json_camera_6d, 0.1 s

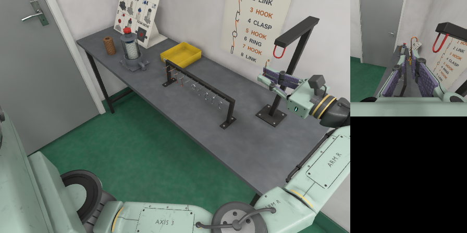R 261 -114 600, -63 -56 54, 73 -66 16, 12. Base. Camera 738, -5 -66 -75
{"arm": {"position": [0.261, -0.114, 0.600], "rotation": [-0.269, -0.499, -0.824, 0.731, -0.663, 0.162], "gripper": 0.012}, "base": [0.000, 0.000, 0.000]}

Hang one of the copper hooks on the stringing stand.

{"arm": {"position": [0.263, -0.116, 0.602], "rotation": [-0.269, -0.499, -0.824, 0.732, -0.662, 0.161], "gripper": 0.010}, "base": [0.000, 0.000, 0.000]}
